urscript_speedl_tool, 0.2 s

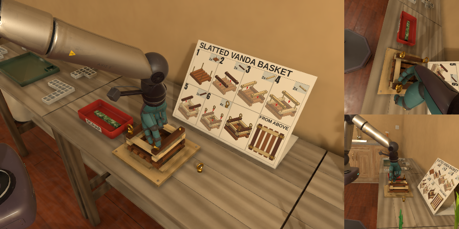R -53 554 594, 22 89 -41, -31 46 83, 36, tips 15 21 124, 24 73 125, 6 72 125, -10 41 66, -22 39 60. Base. Camera 672, 0 61 79, 100 1 0

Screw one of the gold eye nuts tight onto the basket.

speedl(in_tool([0.006, 0.001, 0.001, -0.09, -0.98, -1.94]), a=5)
rq_move(159)
set_thumb([0.000, 0.000, 0.000])
set_index([0.000, 0.000, 0.000])
set_middle([0.000, 0.000, 0.000])
set_ring([0.000, 0.000, 0.000])
set_little([0.000, 0.000, 0.000])
set_base([0.000, 0.000, 0.00])
